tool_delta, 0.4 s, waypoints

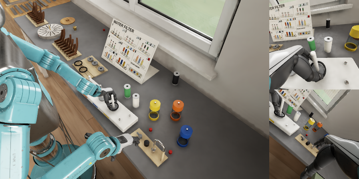R -45 793 387, 0 100 0, 77 0 64, 96, tips 15 -12 123, 21 106 124, 4 106 125. L -119 882 713, 38 88 -29, -34 -16 -93, 31, tips 15 -13 125, 15 -73 125, 6 -45 63. Base. Camera 948, 0 73 68, 100 0 0

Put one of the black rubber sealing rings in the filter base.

L498499505500500500485t501488499i501509499m500500500 B500500500
